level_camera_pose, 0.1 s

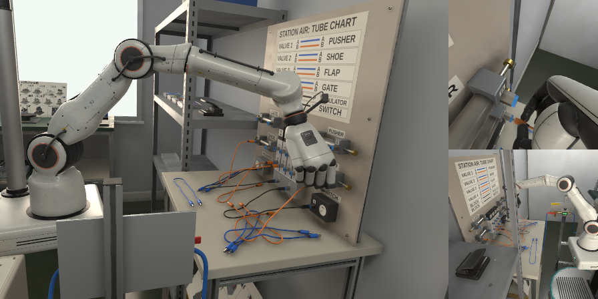R 293 297 850, 23 90 37, 31 29 -91, 0, tips 24 52 154, 26 79 156, 9 62 93, -14 58 83, -30 58 75. Base. Camera 1311, 2 24 97, 100 -8 0
R573574463523590537531529409000t500500500i500500500m500500500r500500500l500500500 B500500500

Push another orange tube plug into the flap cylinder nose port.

Rt503518491i504483490m500501497r499502498l500501498
